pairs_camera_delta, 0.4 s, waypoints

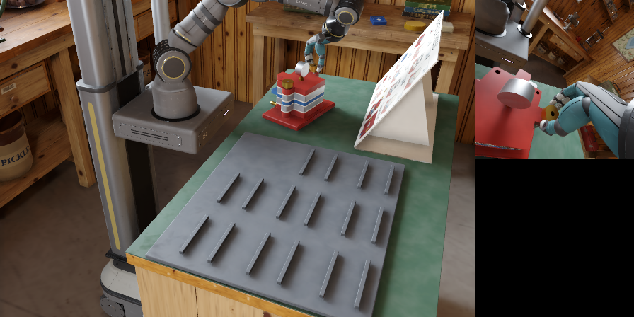R 224 -270 1374, 1 84 55, -47 -48 74, 31, tips 13 17 104, 17 61 105, 4 61 105. Base. Camera 657, -1 -84 -55

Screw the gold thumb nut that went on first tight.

position x=+1 y=+0 z=+0 rotation rx=+0.1 ry=+0.3 rz=-0.1 grip=-21 thumb thumb_x=+1 thumb_y=+18 thumb_z=-5 index index_x=+0 index_y=-11 index_z=-3 middle middle_x=+0 middle_y=-5 middle_z=-2 | base forward=+0 left=+0 turn_left=+0.0
